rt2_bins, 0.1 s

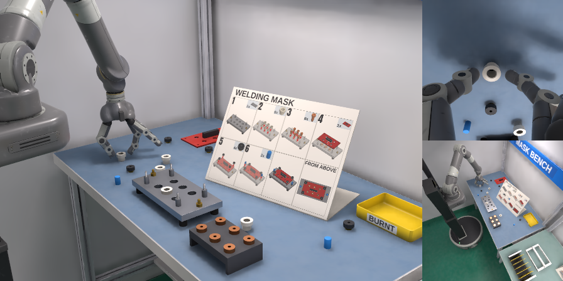R 498 274 40, 0 0 -100, 95 -31 0, 42, tips 0 -34 176, 30 125 157, 0 31 178, -30 124 157. Base. Camera -346 -1154 685, 62 70 -36, 74 -67 -3

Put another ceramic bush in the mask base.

0 128 128 127 128 128 128 199 128 130 128 128 128 128 128 126 128 128 128 128 128 128 128
